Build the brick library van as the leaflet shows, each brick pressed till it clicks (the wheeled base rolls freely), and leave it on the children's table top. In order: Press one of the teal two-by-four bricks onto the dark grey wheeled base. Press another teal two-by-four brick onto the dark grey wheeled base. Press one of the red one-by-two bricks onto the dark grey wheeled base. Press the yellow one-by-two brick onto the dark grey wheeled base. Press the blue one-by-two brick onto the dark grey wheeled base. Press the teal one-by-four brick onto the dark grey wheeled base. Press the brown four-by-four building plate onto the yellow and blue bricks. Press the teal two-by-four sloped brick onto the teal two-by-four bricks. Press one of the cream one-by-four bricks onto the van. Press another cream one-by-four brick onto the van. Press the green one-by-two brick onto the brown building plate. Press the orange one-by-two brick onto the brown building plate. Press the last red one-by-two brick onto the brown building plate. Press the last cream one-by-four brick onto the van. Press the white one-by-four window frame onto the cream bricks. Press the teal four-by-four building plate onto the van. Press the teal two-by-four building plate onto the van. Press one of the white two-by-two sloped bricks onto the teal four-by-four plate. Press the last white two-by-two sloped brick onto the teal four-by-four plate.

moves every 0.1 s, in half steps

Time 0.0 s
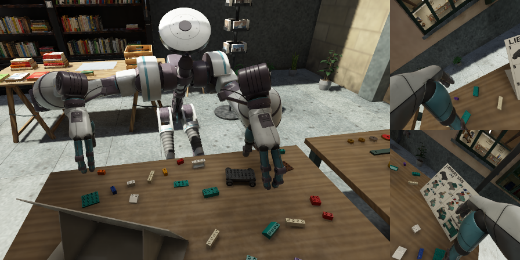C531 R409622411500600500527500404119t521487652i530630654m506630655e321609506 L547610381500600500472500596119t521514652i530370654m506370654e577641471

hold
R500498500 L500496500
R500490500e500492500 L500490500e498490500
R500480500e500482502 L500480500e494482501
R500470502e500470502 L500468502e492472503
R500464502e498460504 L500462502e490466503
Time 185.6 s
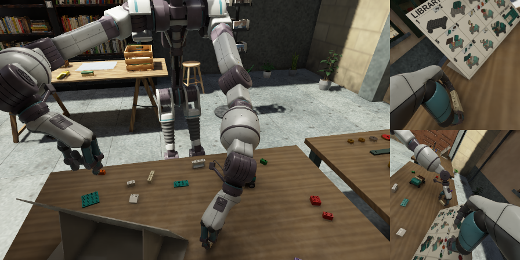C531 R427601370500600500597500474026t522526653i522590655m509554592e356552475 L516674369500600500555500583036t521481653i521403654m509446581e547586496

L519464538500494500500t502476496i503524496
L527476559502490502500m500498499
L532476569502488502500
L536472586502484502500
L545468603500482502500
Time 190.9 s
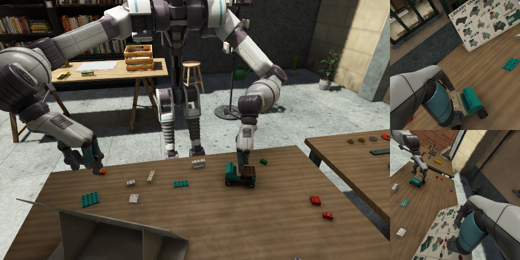C531 R427601371500600500597500474026t522526653i522590655m509554592e355552475 L549657441499600501513499599037t521481653i521403654m509444579e612606566

L496500504
hold
hold
L500504500
L500506500
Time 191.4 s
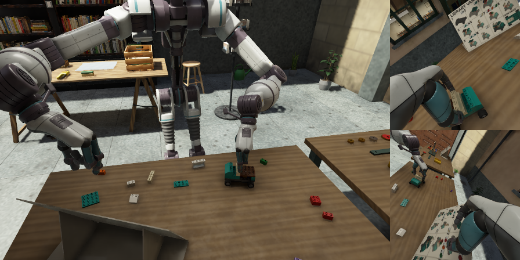C531 R427601371500600500597500474026t522526653i522590655m509554592e355552475 L549657442499600501513500599037t521481653i521403654m509444579e612606567

L498506498
L498506496
L498506496
L498506496
L500506500
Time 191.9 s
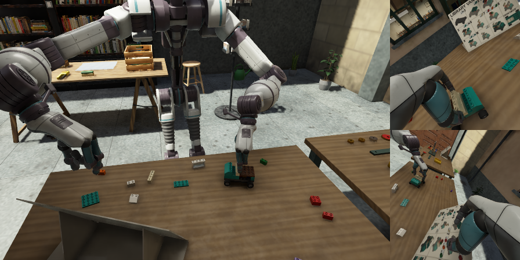C531 R427601371500600500597500474026t522526653i522590655m509554592e356552475 L548657441499600501513500599037t521481653i521404654m509444579e611606566

L502506502
L502508500
L500508500
Lt502473495i504525496
hold
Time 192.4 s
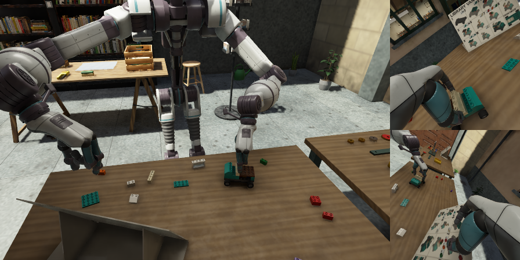C531 R427601371500600500597500474026t522526653i522590655m509554592e356552475 L548657442499600501513500599037t521481653i522403655m509444579e611606566

hold
Li503526495
Lt502471495i503528495
Lt502471494
hold
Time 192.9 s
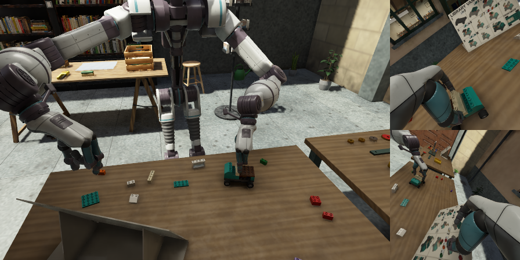C531 R427601371500600500597500474026t522526653i522590655m509554592e356552475 L548657442499600500513500599037t521481653i521403655m509444579e611606566

hold
L500504498t503472495i504527495
L500502498
L498498498
L498494498t502473495i503526495e504492496
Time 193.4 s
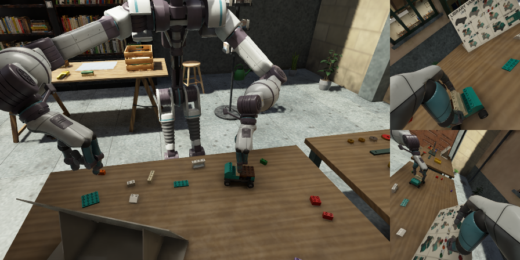C531 R427601371500600500597500474026t522526653i522590655m509554592e355552475 L548657441499600501513500599037t521481653i522403655m509444579e611606566

L498490496
L502488496
L500494500
hold
hold
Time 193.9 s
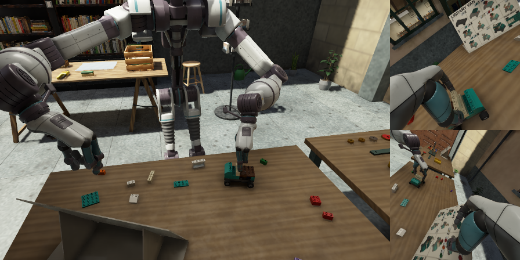C531 R427601370500600500597500474026t522526653i522590655m509554592e356552475 L548655441499600500512500599037t521481653i521403655m509444579e612605565

Lt502474495i503525495
hold
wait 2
L496508502498500498500
L490514503498500496500
hold
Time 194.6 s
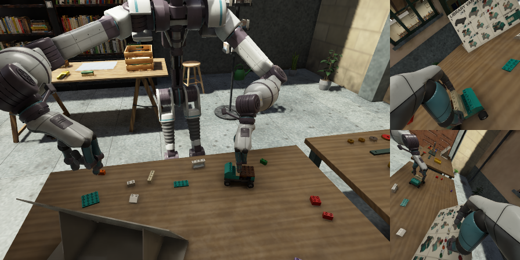C531 R427601371500600500597500474026t522526653i522590655m509554592e356552475 L547657441500600500512500599037t521481653i521403654m509444579e611606565

hold
L500500500500500498500
hold
L500506502
L500508500
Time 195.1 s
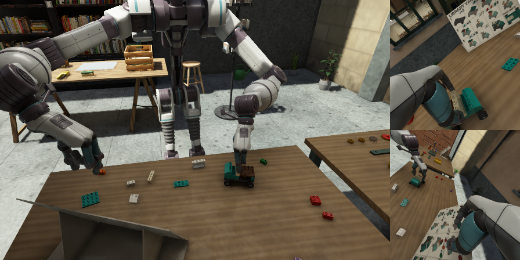C531 R427601370500600500597500474026t522526653i522590655m509554592e356552475 L547657441501600500513500599037t521481653i521403654m509444579e611606565

L500508502
L499510506t503473495i504526495
L501510506
L501510506t503471494i505530494
L502510504t503470494i504531494
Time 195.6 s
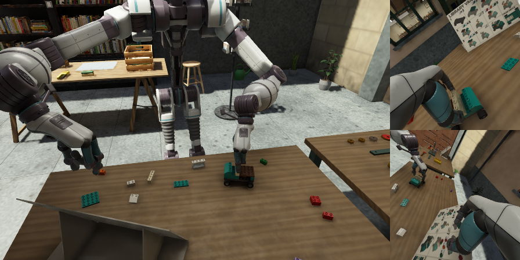C531 R427602371500600500597500474026t522526653i522590655m509554592e356552475 L547657442501600500513500599036t521480653i522402654m509444579e611606566

L500510500t503469494i504532494
hold
L502508500
Lt503471494i504530494
Lt503472495i504528495
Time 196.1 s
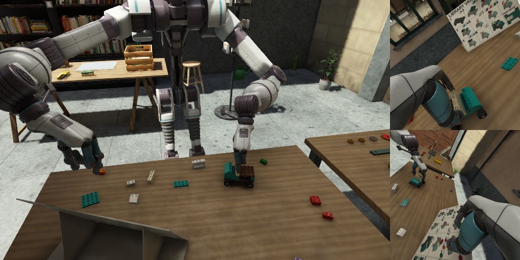C531 R427601371500600500597500474026t522526653i522590655m509554592e356552475 L547657442501600500513500599036t521480653i521403654m509444579e611606566

hold
Lt503474495i504527495
Lt502474495
hold
Lt502473495
hold
L500504502
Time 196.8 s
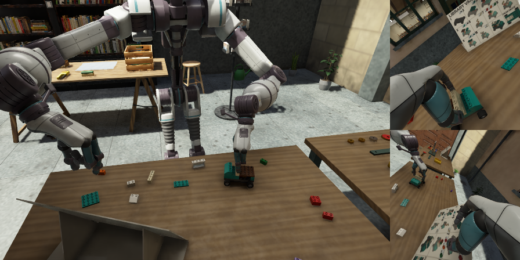C531 R427601371500600500597500474026t522526653i522590655m509554592e356552475 L547657442501600500513500599036t521480653i522403655m509444579e611606566

L500502502
L500500500
L502496500t502472495i503529495
L500492500
L500492500
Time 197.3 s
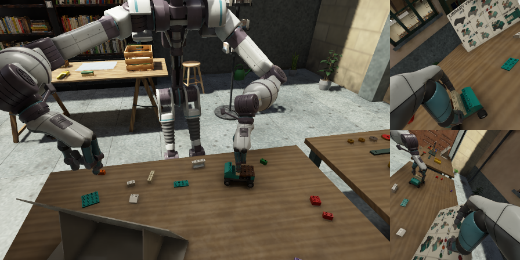C531 R427601370500600500597500474026t522526653i522590655m509554592e356552475 L547656442501600500513500599037t521480653i521403655m509444579e611606566

hold
Lt503473495i504526495
Lt502474495
Lt502475496i503525496
hold
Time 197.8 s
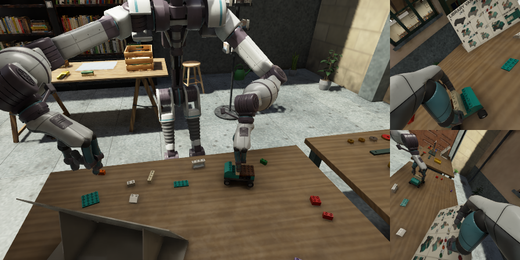C531 R427601370500600500597500474026t522526653i522590655m509554592e356552475 L547656442501600500513500599037t522481653i521403655m509444579e611606566

hold
hold
L498500502496502496500
L498498504495502493500
L500498504495502493500i504524496
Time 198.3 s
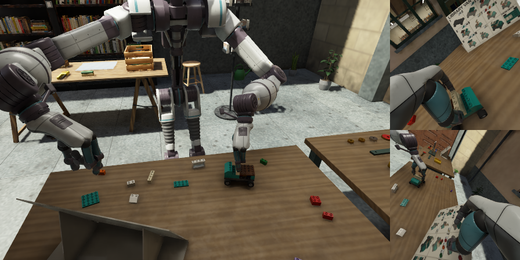C531 R427601370500600500597500474026t522526653i522590655m509554592e356552475 L547656442504600498513502599037t522481653i521403655m509444579e611606566

L502496504
hold
Lt502475495i503525495
L500504500t502473495i503527495
L500506500
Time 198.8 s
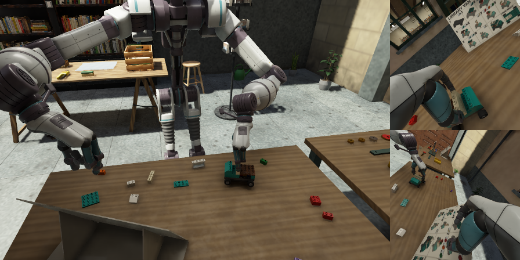C531 R427601370500600500597500474026t522526653i522590655m509554592e356552475 L547656443505600497514503599037t522481653i522403655m509444579e611606567

hold
L498502496
L499500494
L499500494
L500500500
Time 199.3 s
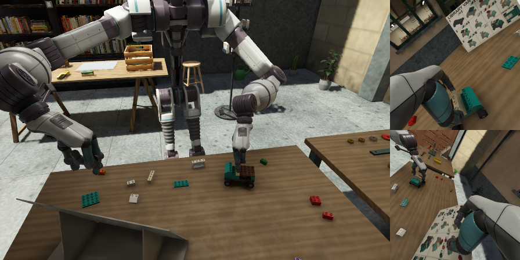C531 R427601370500600500597500474026t522526653i522590655m509554592e356552475 L547656442505600497514502599037t522481653i522403655m509444579e611607566

hold
L502500504
hold
hold
hold
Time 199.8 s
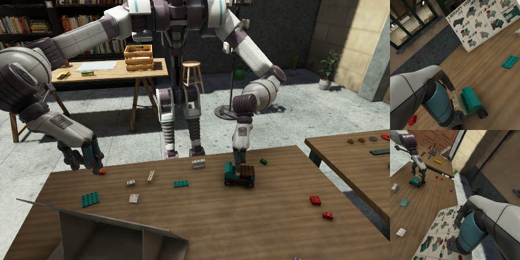C531 R427601370500600500597500474026t522526653i522590655m509554592e356552475 L547657442505600497514503599037t522481653i522403655m509444579e611606567

hold
L498500502498502498500
L498500504495502493500
L500500504
L502498502
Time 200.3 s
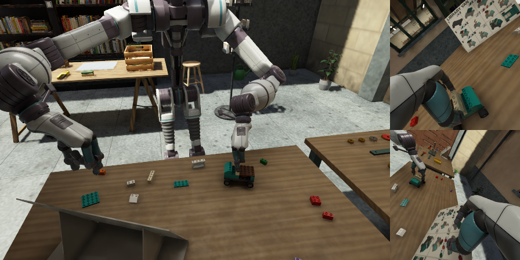C531 R427601371500600500597500474026t522526653i522590655m509554592e356552475 L547657442508600494515505599037t522480653i522403655m509444579e611607567

hold
hold
L502502498
L502506498
L500506498
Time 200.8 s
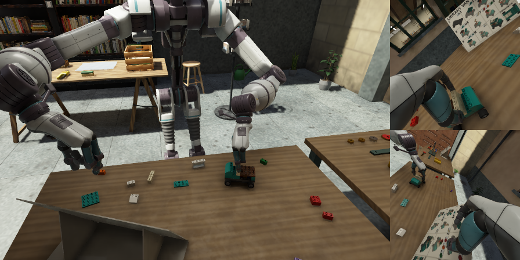C531 R427601370500600500597500474026t522526653i522590655m509554592e356552475 L548657442508600494515505599037t521480653i522403655m509444579e611607567

L498504498
L498504496
L498502496
L498502500
L500502504
